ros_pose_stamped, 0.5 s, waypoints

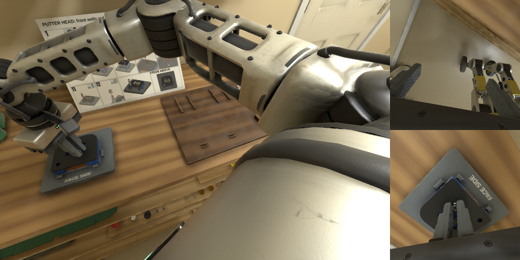R 476 18 67, 0 -1 -100, -60 80 -1, 9. L 310 342 224, 0 0 -100, -7 -100 0, 110. Base. Head -44 51. Camera 95 -53 430, 46 -43 -78, -69 -72 0
right_pose: {position: {x: 0.4757, y: 0.0179, z: 0.0666}, orientation: {x: 0.316, y: -0.949, z: 0.003, w: 0.000}}
right_gripper: {position: 0.0087}
left_pose: {position: {x: 0.3103, y: 0.3418, z: 0.2240}, orientation: {x: -0.999, y: 0.034, z: 0.001, w: 0.001}}
left_gripper: {position: 0.1100}
base: {forward: 0.0000, left: 0.0000, turn_left: 0.000}
head: {pan: -0.762, tilt: 0.890}

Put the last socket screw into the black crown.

right_pose: {position: {x: 0.4762, y: 0.0183, z: 0.0593}, orientation: {x: 0.316, y: -0.949, z: 0.003, w: 0.001}}
right_gripper: {position: 0.0003}
left_pose: {position: {x: 0.3104, y: 0.3415, z: 0.2238}, orientation: {x: -0.999, y: 0.034, z: 0.001, w: 0.001}}
head: {pan: -0.759, tilt: 0.889}
